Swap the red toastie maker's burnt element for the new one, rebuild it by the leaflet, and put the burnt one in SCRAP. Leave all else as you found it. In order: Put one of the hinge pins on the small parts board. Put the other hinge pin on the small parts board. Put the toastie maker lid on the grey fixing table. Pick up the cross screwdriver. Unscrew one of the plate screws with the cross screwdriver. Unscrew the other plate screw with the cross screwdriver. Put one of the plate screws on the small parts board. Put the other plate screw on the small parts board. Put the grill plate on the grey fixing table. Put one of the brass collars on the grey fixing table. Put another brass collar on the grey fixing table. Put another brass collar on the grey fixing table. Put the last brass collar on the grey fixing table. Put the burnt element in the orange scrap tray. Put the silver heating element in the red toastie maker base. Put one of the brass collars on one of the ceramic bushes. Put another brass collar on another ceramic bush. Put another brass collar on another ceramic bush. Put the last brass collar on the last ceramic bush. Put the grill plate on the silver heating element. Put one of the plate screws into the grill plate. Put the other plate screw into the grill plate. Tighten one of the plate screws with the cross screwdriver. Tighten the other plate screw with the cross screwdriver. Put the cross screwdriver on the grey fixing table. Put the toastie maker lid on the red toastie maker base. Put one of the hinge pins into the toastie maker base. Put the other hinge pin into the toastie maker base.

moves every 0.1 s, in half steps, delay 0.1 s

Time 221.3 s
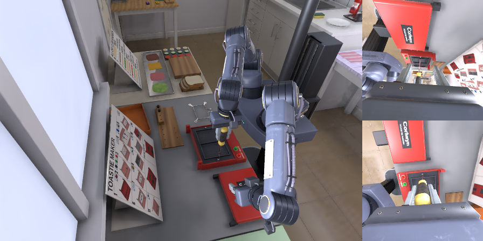C544 R535671401500600499405500470029e551601477 L544673349485571569402500478056e568603380

R501508506498438500500
R501506504500438500500
R501508504500436500500
R501508504500438500500
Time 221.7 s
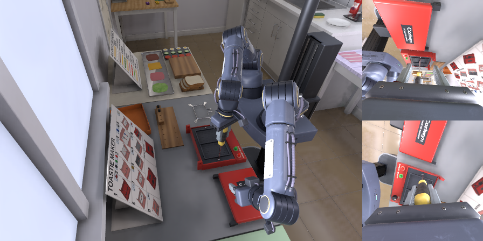C544 R535671401501600499426500432029e549601478 L544673349485571569402500478056e568603380

R501508504500438500500
R502506502502436500500
R502506502502436500500
R501508504500438500500
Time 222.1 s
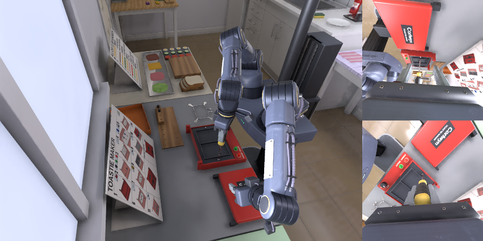C544 R535671401501600500462500407029e547603478 L544673349485571569402500478056e568603380

R501508504500438500500
R501508504500438500500
R501508504500438500500
R501508504500438500500
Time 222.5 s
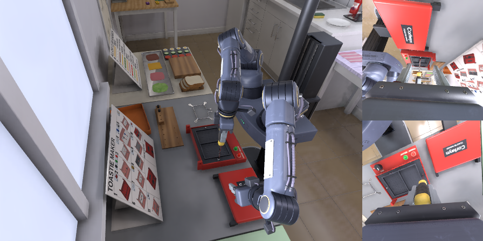C544 R535671401500600500504500400029e545604479 L544673349485571569402500478056e568603380

R501508504500438500500
R502506502502436500500
R502502502502452500500
R501496504500480500500
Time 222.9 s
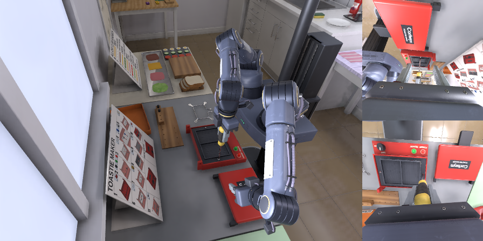C544 R535671401500600501546501411029e544605478 L544673349485571569402500478056e568603380

R503494505500500500500
R503494505500508500500
R503496505500508500500
R501496504
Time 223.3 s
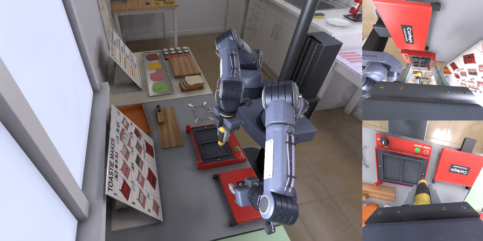C544 R535670401500600501546501411029e544605479 L544673349485571569402500478056e568603380

R499494504
R502492502
hold
hold
